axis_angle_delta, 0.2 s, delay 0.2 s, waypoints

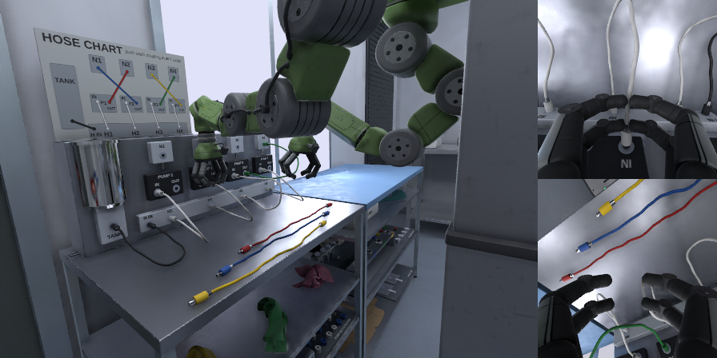R 404 -189 996, 21 0 -98, 48 87 10, 36, tips 18 -26 131, 18 26 131, -18 26 131, -18 -26 131. L 623 10 984, -1 0 -100, 0 100 0, 1, tips 19 9 130, 18 -8 130, -18 -10 130, -18 9 130. Base. Camera -105 571 1163, 63 -75 -18, -77 -64 -5

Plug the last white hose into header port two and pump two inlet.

right position: 0.0 0.0 0.0; rotation: 0.06 0.12 0.99 0.6; gripper: 3.5; thumb: 0.0 0.1 0.0; index: 0.0 0.0 0.0; middle: 0.0 0.0 0.0; ring: 0.0 0.0 0.0
left position: 0.6 0.0 0.0; rotation: -0.11 -0.95 0.28 0.2; gripper: 0.0; thumb: 0.0 -0.5 -0.4; index: 0.0 0.9 -0.5; middle: 0.0 0.9 -0.5; ring: 0.0 -0.8 -0.4
base: 0.1 0.0 0.0
